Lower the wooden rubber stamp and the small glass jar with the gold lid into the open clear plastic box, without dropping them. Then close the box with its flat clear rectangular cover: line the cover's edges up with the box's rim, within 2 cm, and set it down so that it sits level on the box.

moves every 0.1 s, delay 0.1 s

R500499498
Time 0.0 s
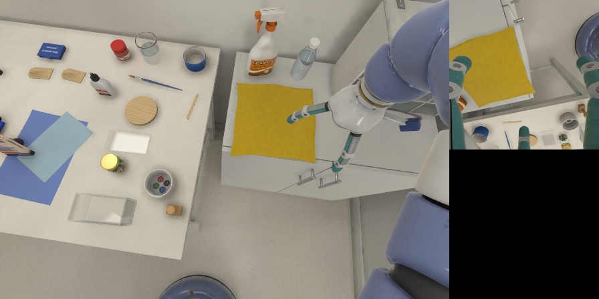C572 R564606297500600500420500440142t500418647i571541647m429541647e547543234

R500496498
R499489498e499491502
R499480499e499482502
R499474499e499476502
R500475498e499476502
R500481498e499482501
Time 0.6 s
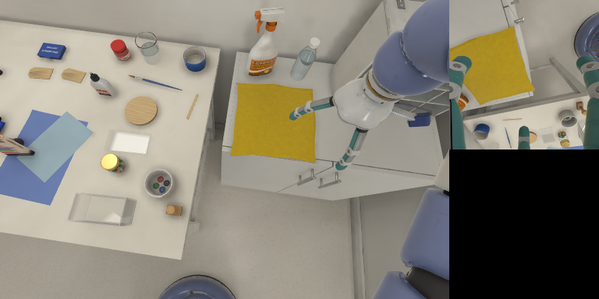C572 R564599297500600500420500440142t500418647i571541647m429541647e547536234

hold
hold
hold
R488503495501505499500t500503500i497498500m503498500e503508493
R476508492502510498500t500512500i490494500m510494500e505515485
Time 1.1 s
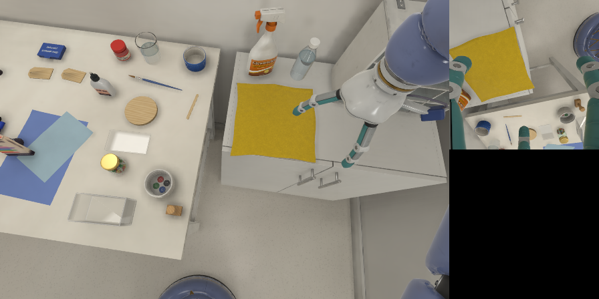C572 R564596297500600500420500440142t500418647i571541647m429541647e547534233

R466513486503514497500i490494500m510494500e506520476
R462516480504517497500t500510499i491495499m509495499
R457519478504519497500t500507499i491495499m509495499
R450523477504520498500t500506500i490495500m510495500
R445527478504520498500t500505500i489494500m511494500
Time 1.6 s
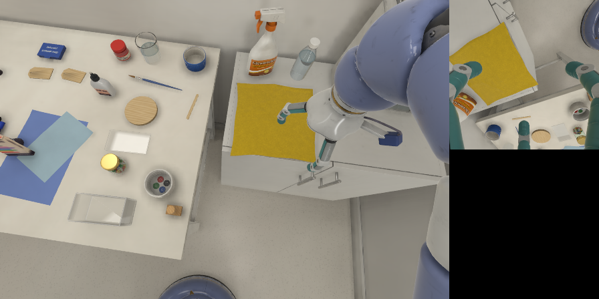C572 R548603291507600504408508461114t500434646i556532646m444532646e548542222

R442529478504521498500t500506500i489494500m511494500
R441529478504521497500t500507500i490494500m510494500e474536490
R440528477504522497500t500508500i490494500m510494500e470536491
R439528476504523497500t500509500i490494500m510494500e467531493
R438528475504523496500t500509500i490494500m510494500e463524496
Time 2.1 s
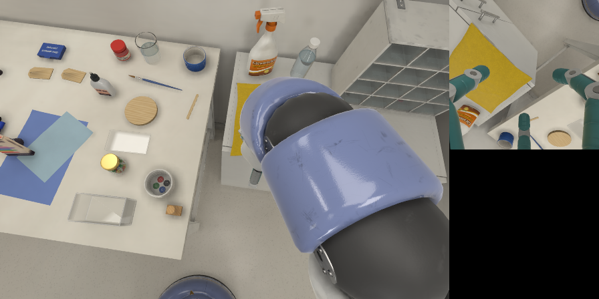C572 R522616282514599508401515493084t500444646i540523647m460523647e537555216

R442528475503523496500t500509500i490494500m510494500e463518500
R445526476502522495500t500512500i496497500m504497500e463513502
R449524478501522495500t500512500i496497500m504497500e463507508
R452523480501520495500t500512500i497498500m503498500e463505510
R454523481501519495500t500502500i494497499m506497499e462506511
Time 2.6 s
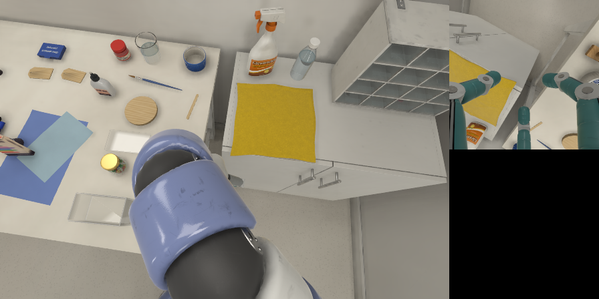C572 R496629271525597504408523531055t500462647i530517647m470517647e520561218

R455523482501518496500t500511497i482490494m518490494e462507511
R456522484501518496500t500504499i495498499m505498499e460508512
R456522485501517496500t500513497i489494496m511494496e459508511
R455526483501514496500t500498502i509505503m491505503e457514507
R457530482500512497500
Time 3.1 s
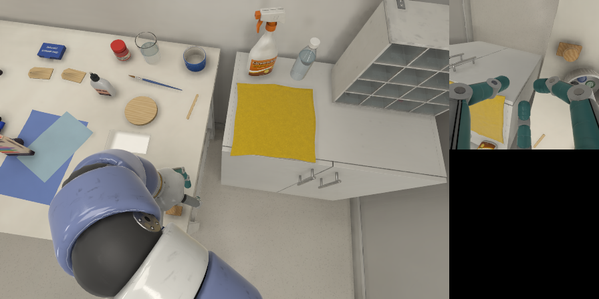C572 R478639265532595498420528553030t500473644i518511643m482511643e502565222

R465529485500509498500
R474524490
R486515495501502499500
R493506497
hold
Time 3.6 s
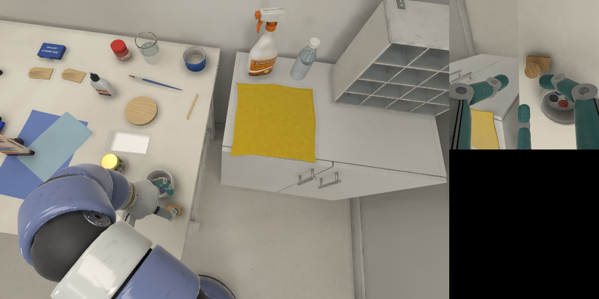C572 R466650260534594495426530561048t500468647i528516646m473516646e490572222

hold
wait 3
R500498498
hold
hold
hold
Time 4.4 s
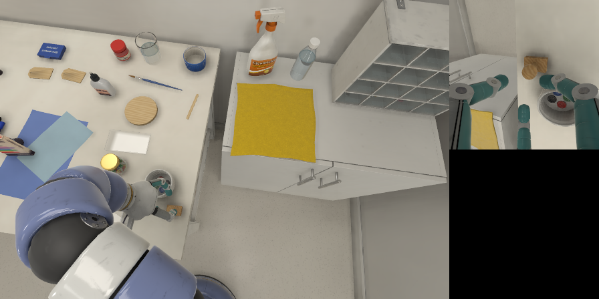C572 R466650260534594495426530561048t500468647i528516646m472516646e491572222

R501507499
R503515500
R504521500
R503522500
R502521500
R501518500
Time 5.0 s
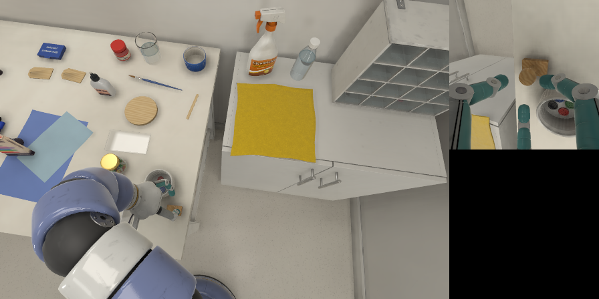C572 R467658260534594495426530560048t500468647i528516646m472516646e489576221

R500511499
hold
hold
hold
Rt500507500i495497500m505497500
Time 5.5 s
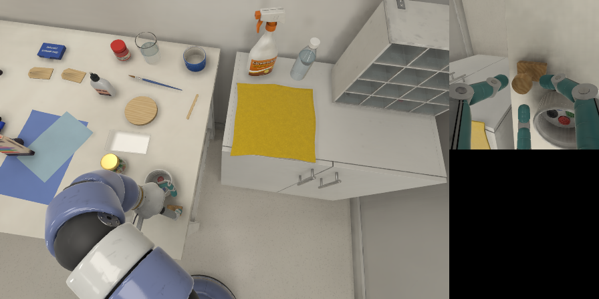C572 R467662261534594495426530560048t500468647i528516646m472516646e488578220

Rt500502499i498499499m502499499
Rt500504499i495497499m505497499
Rt500505500i496498500m504498500
Rt500504501
Rt500504501i497498501m503498501
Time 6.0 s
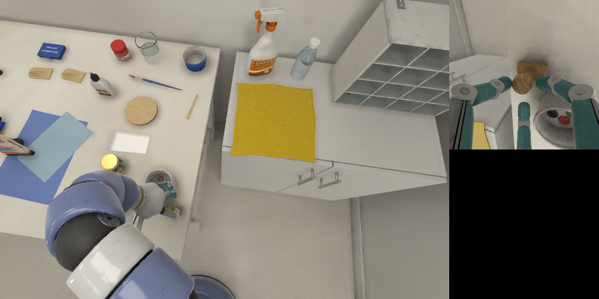C572 R467662261534594495426530561035t500475647i522513646m478513646e489578220

Rt500504500i496498500m504498500
Rt500504499i496498499m504498499
Rt500501500i499500500m501500500
Rt500504498i496497498m504498498
R500497498m503498499
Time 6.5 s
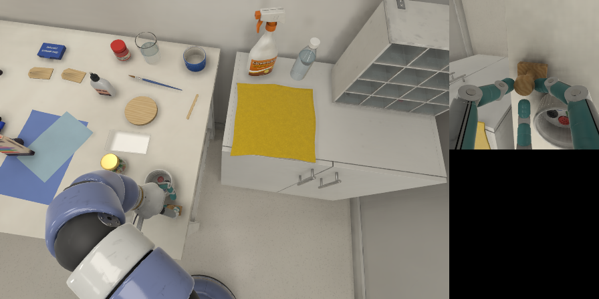C572 R467662261534594495426530561028t500478647i519512646m482511646e488578220

R501488498
R501476497i497497499
R499466498t500502500
R494460498e504476509
R484455499e497465515
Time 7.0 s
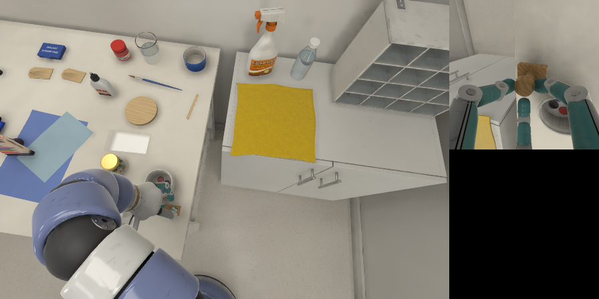C572 R466649260534594496426529561025t500479647i518511646m484509645e491572221

R472454498e486457519
R457461498499499500500e469461519
R445473499i499497499m499500500e454472515
R438484499500498500500m499501500e445484509
R438493499500498500500t500502499i500497499e439493503
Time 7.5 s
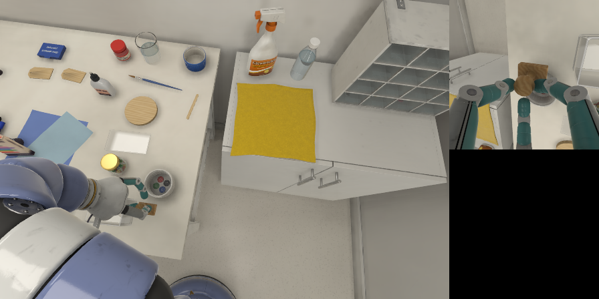C572 R448637260534594496425530559025t500479647i518511646m484509645e477558228

R441497499500498500500
R446498500500498500500i498497499
R456498499t500503499i497497499m501499500
R467499498
R482500498
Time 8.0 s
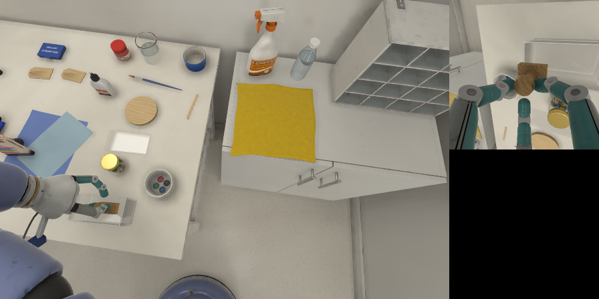C572 R426636261534594495424530557025t500479646i519511646m484509645e455558227

hold
R498499499501499500500
hold
hold
R502510503
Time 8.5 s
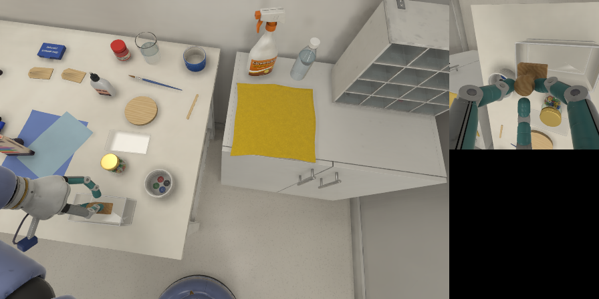C572 R424636261534594497423530557025t500479646i519511646m484509645e453559227

R504522507
R505530509
R504531508t500502499
R502528505
R501525502
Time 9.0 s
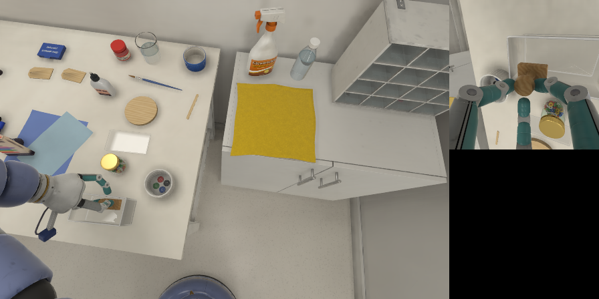C572 R425648265534594496424530557025t500479646i519511646m485509645e449565225

R500523500
R500522500
R500521499
R500518499501500500500
R500512498
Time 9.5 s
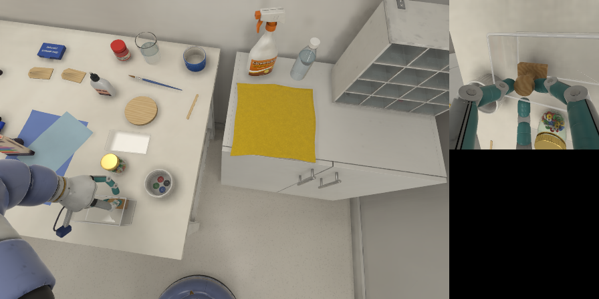C572 R426659265534594496424530557025t500479646i519511646m485509645e444570222

R500506498
hold
hold
hold
Rt500501500i499498499
Rt500501500i499500500
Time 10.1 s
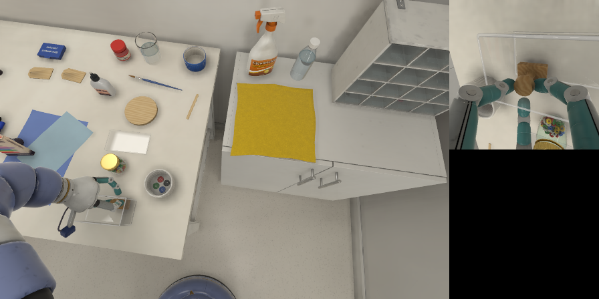C572 R426660265534594497424530557025t500479646i519511646m485509645e444571222

Rt500498500i502501500m498501500
Rt500496500i504502500m496502500
hold
Ri502501500
Rm497502501
